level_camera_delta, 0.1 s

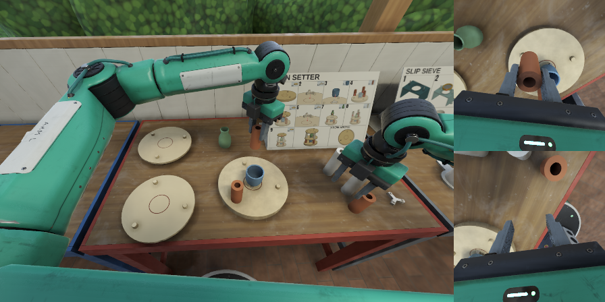R 325 396 244, -1 100 0, 57 0 -82, 54. L 95 348 407, -1 100 1, 63 1 -77, 35. Base. Camera 1346, 0 73 69, 100 0 0

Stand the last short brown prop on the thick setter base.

R558505497500494499500 L538506448499500500490 B500500500
